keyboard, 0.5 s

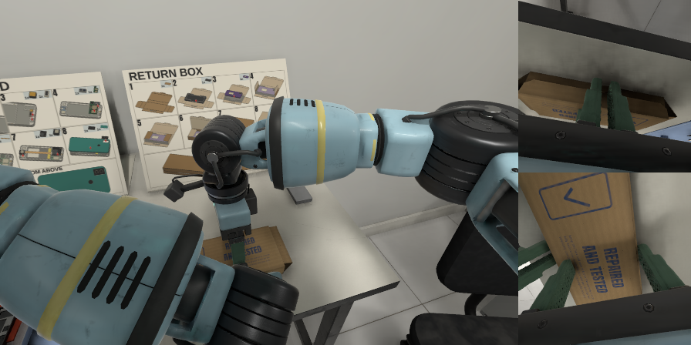R -47 396 292, 4 99 -12, -28 13 95, 77. L -39 415 212, -16 84 52, -96 -1 -28, 9. Base. Camera 436, 0 61 80, 100 0 0

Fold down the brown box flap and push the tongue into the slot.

R> r4 w1 k3 l1 x1 L> r6 w2
